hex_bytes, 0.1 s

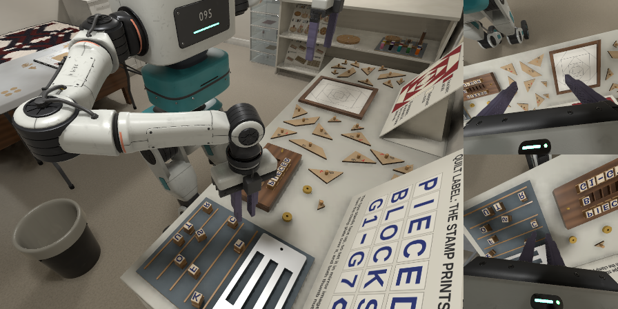R 10 527 370, 0 100 0, 91 0 42, 24. L 286 350 904, 0 100 0, 63 0 78, 128. Base. Camera 1387, -3 67 74, 100 4 0

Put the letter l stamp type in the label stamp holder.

7B07A280180B80370FCFD800800800800800800000800800800
